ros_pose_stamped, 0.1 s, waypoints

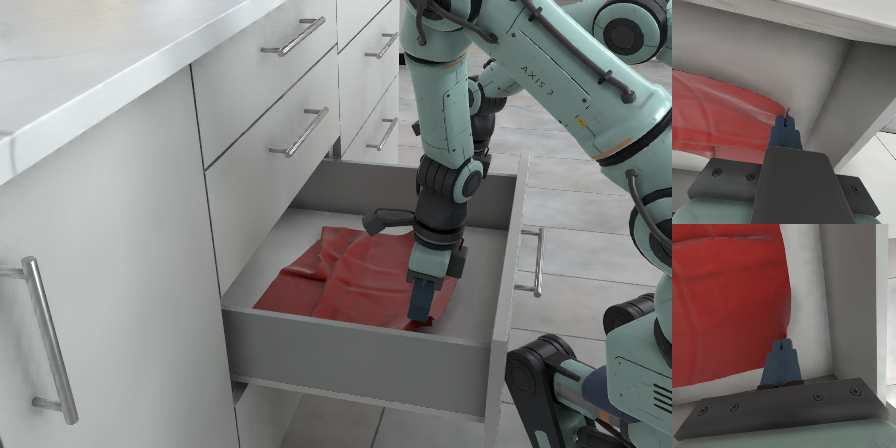R 508 19 459, 20 8 -98, 70 -71 9, 2. L 271 254 459, 11 11 -99, -71 71 0, 2. Camera -431 761 1075, 77 -41 -48, -49 -87 -3
right_pose: {position: {x: 0.5085, y: 0.0191, z: 0.4594}, orientation: {x: 0.918, y: 0.383, z: 0.107, w: 0.002}}
right_gripper: {position: 0.0017}
left_pose: {position: {x: 0.2710, y: 0.2539, z: 0.4586}, orientation: {x: -0.382, y: 0.921, z: 0.029, w: 0.074}}
left_gripper: {position: 0.0017}

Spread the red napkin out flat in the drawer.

right_pose: {position: {x: 0.4695, y: -0.0195, z: 0.3962}, orientation: {x: 0.922, y: 0.384, z: -0.017, w: 0.050}}
right_gripper: {position: 0.0000}
left_pose: {position: {x: 0.2327, y: 0.2159, z: 0.3963}, orientation: {x: -0.382, y: 0.923, z: -0.017, w: -0.039}}
left_gripper: {position: 0.0000}
